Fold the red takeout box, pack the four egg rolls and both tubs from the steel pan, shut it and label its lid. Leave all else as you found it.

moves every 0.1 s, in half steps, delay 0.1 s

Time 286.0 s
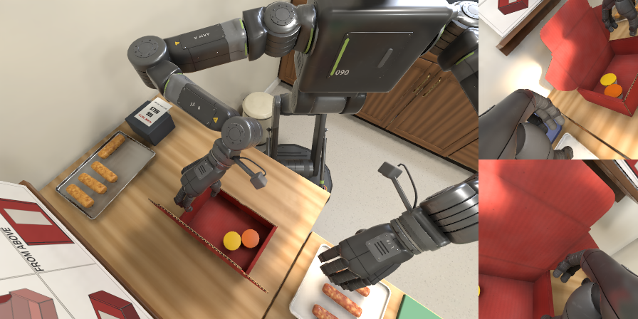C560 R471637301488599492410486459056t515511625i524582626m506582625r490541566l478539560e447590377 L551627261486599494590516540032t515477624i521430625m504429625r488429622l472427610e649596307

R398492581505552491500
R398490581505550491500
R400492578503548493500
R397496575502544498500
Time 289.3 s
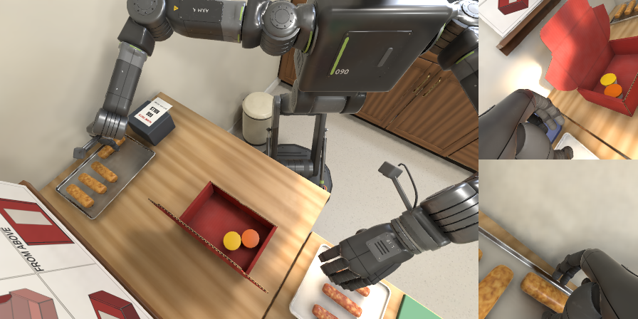C560 R389660354490599507417488554046t515516624i524577625m506577625r490540566l479539560e447580401 L551627261486599493590516540032t515477624i521430625m504429625r488429622l472427610e650596307

R502522502
R502512502
hold
hold
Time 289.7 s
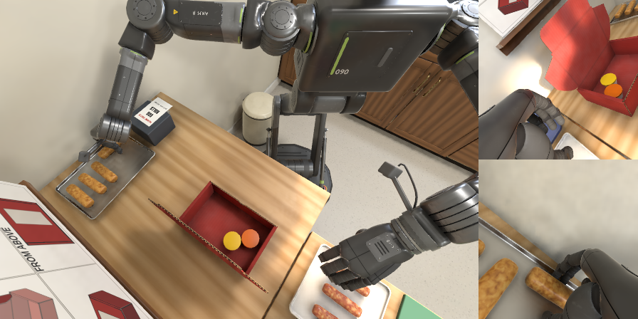C560 R389664354490599507417488554046t515516624i524577625m506577625r490540566l479539560e447581399 L551627261486599493590516540032t515477624i521430625m504429625r488429622l472427610e650596307

R498500500t500503500i500497500m500498500
Rt500505500i500495500m500495500
Ri500495500
R504500499t500505500i500495500m500495500
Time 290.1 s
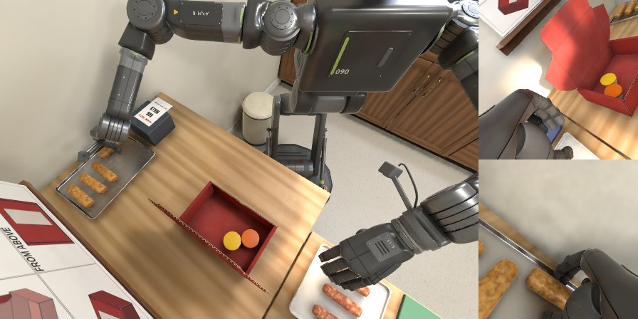C560 R389664354491599506417489554041t515519624i524574625m506574625r490540566l479539560e447581399 L551627261486599493590516540032t515477624i521430625m504429625r488429622l472427610e650596307

Rt500504500i500495500m500495500
Rt500504500i500495500
Rt500504500i500495500m500495500
Rt500505500i500495500m500495500
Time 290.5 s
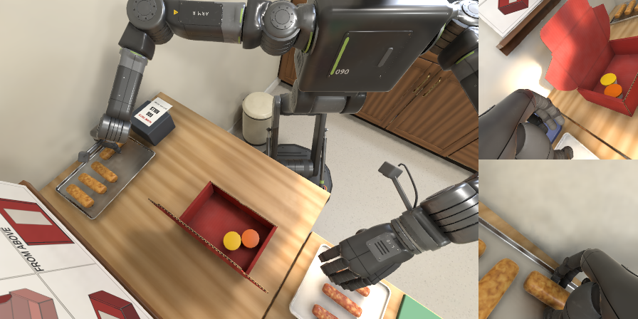C560 R389664354491599506417489554032t515522624i524568625m506569625r490540566l479539560e447581399 L551627261486599493590516540032t515477624i521430625m504429625r488429622l472427610e650596307

Rt500501500i500499500m500495500
Rt501504499i500498499m500499499
R502496500t501509498i499497499m500498499r500501498l500500498
R504482499t501513497i499495498m500497498r500500497l501500497
R504460499i499495499
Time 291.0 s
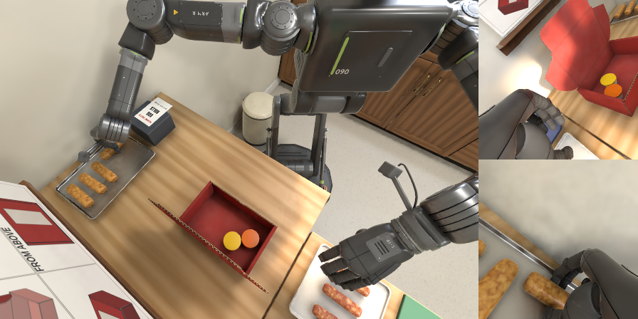C560 R389664354491599506417489554029t515523624i524566625m506567625r490540566l479539559e447581399 L551627261486599493590516540032t515477624i521430625m504429625r488429622l472427610e650596307

R502430502i499494499m500495499r500500497l501501497
R502410502m500495499r500500497e506490534
R511398496500496500500i500494498l500500498
R528402487500490500500t501510498i500494498m499495498r500500497l500500498
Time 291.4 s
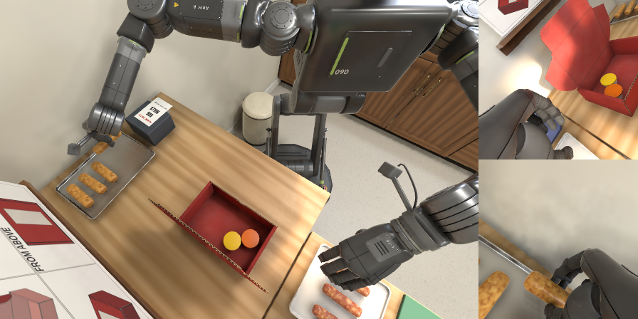C560 R389652354490599506417488554025t515526624i523565625m507566625r490540562l479540555e447579404 L551627261486599494590516540032t515477624i521430625m504429625r488429622l472427610e650596307

R559430467500482498500
R590464446499474496500i499495499r500501497l500501498
R608486435499472496500
R613492436499470496500
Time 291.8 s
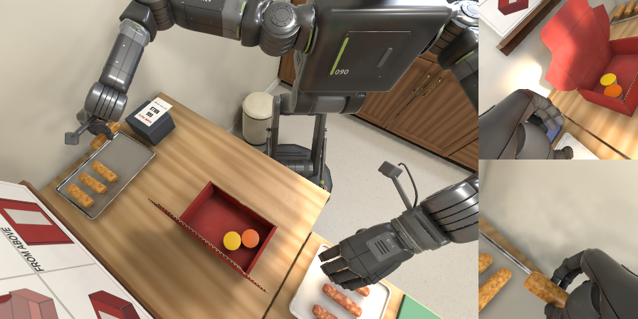C560 R401637347491599505411490544023t515526624i524564625m506565625r490540559l479540553e449577409 L551627261486599493590516540032t515477624i521430625m504429625r488429622l472427610e650596307

R615494435499470496500t500510498r499501498l500501498
R615492437499470494500
R613494438499468492500
R611496438501466492500r500502499
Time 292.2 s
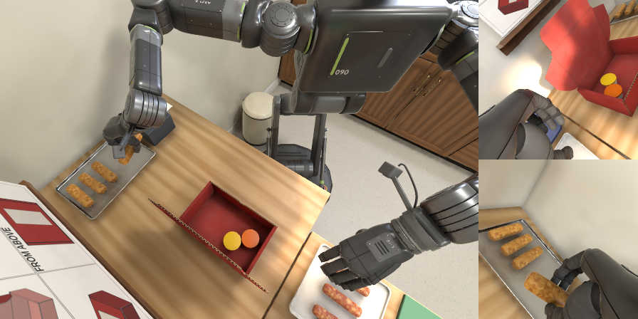C560 R424636333492600503403492523023t515527624i523564625m506565624r490541557l478541551e448578404 L551627261486599494590516540032t515477624i521430625m504429625r488429622l472427610e650596307

R607500439502460489500
R603502440504456487500
R600504442505452485500
R596506445507448483500
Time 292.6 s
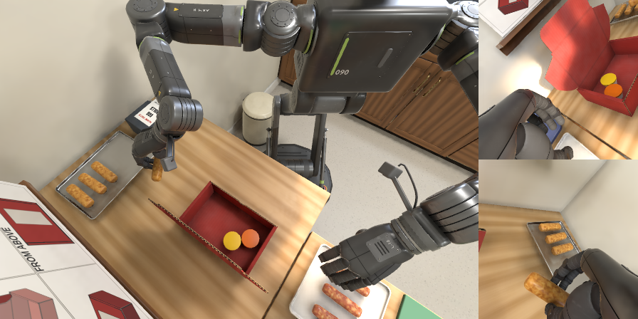C560 R450636319500600503400500491022t515527624i523564625m506565624r490543556l478541551e446584391 L551627261486599493590516540032t515477624i521430625m504429625r488429622l472427610e650596307

R592508445507444481500
R588510444507442481500
R588510446508442478500
R586508448509444480500e507512446
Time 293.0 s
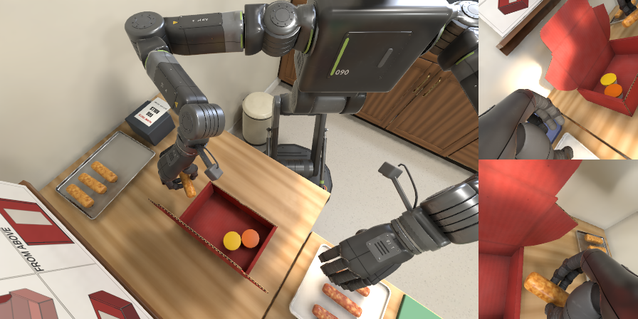C560 R469639307510599512413515452022t515527624i523564625m506565624r490543556l478541551e447588381 L551627261486599493590516540032t515477624i521430625m504429625r488429622l472427610e650596307

R590510448509442480500e510510441
R585508451507446481500
R554506470504466487500
R521500490
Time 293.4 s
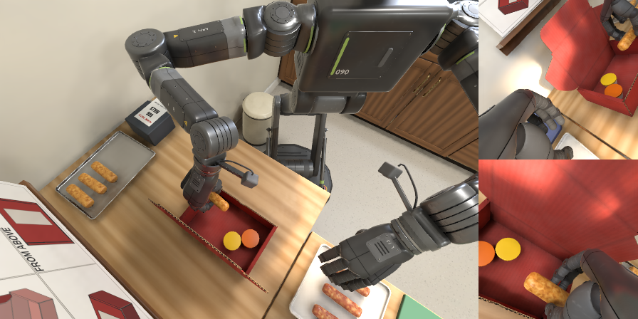C560 R485641297517596523439528426022t515527624i523564625m506565624r490543556l478541551e449590371 L551627261486599493590516540032t515477624i521430625m504429625r488429622l472427610e650596307

hold
hold
hold
hold
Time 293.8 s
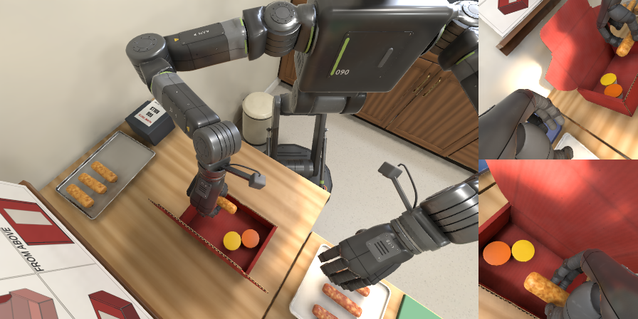C560 R487641296518596524443530423022t515527624i523564625m506565624r490543556l478541551e449590370 L551627261486599493590516540032t515477624i521430625m504429625r488429622l472427610e650596307

R502524502
R502550502
R503560504
R502552502
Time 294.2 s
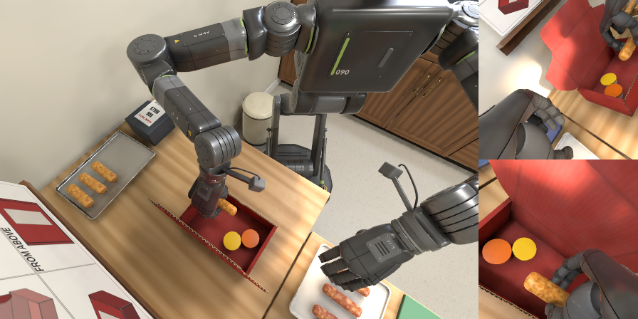C560 R488647296518595524443530423022t515527624i523564625m506565624r490543556l478541551e449591370 L551627261486599494590516540032t515477624i521430625m504429625r488429622l472427610e650596307

R502548502500498500500
R502542502
R500534502
R500524502
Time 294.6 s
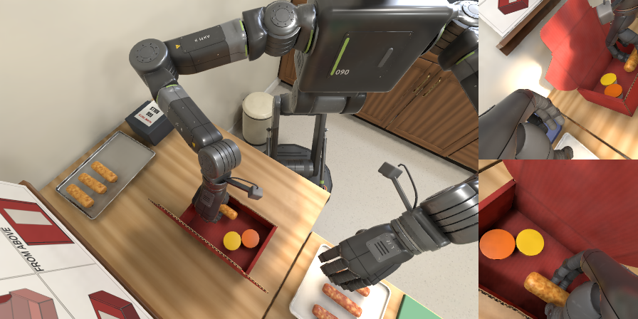C560 R488659296518595524444530423022t515527624i523564625m506565624r490543556l478541551e450595369 L551627261486599494590516540032t515477624i521430625m504429625r488429622l472427610e650596307

R502510502
R503502504
hold
hold
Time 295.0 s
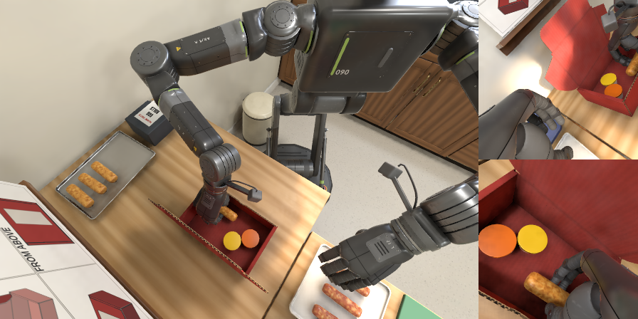C560 R487661296518595524444530423022t515527624i523564625m506565624r490543556l478541551e450595369 L551627261486599494590516540032t515477624i521430625m504429625r488429622l472427610e650596307

R502502500
R502508500
R502508502
hold
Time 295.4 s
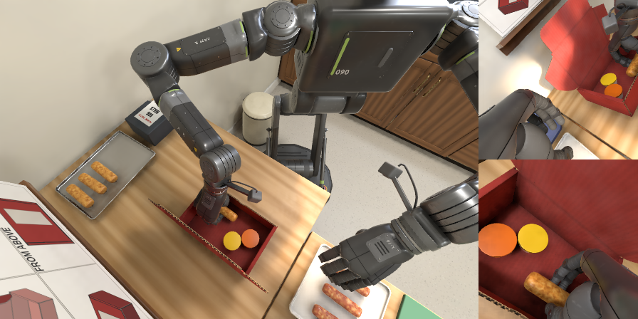C560 R487663296518595524444530423022t515527624i523564625m506565624r490543556l478541551e450595369 L551627261486599494590516540032t515477624i521430625m504429625r488429622l472427610e650596307

R502496502
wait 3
Rt500505499i500497499m500498499
Rt501500500i500499500m500499500
Rt500499500i500501500m500501500
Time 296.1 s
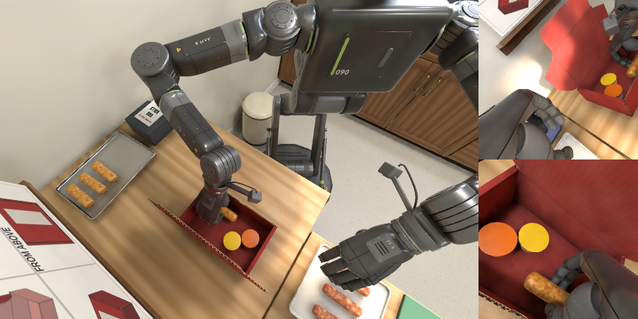C560 R487663296518595524444530423023t514527624i523564625m506565624r490543556l478541551e450596369 L551627261486599494590516540032t515477624i521430625m504429625r488429622l472427610e650596307

Rt500499500i500502500m500502500
Rt500499500i500503500m500503500
Rt500498500i500503500m500503500
Rt500496500i500503500m500503500
